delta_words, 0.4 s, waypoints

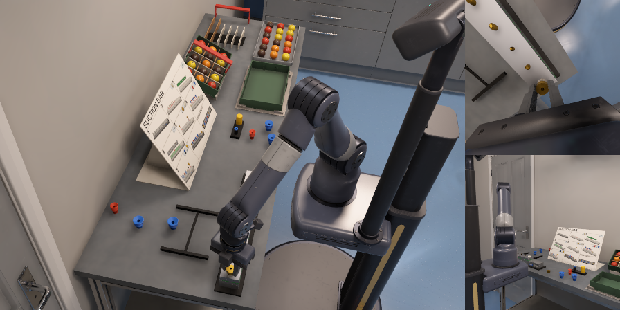R 47 1127 685, 0 100 0, 84 0 -54, 25. Base. Camera 1213, 3 71 71, 100 -5 0

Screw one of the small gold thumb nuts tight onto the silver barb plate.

R left 1 tipaway 0 open 15 B500500500
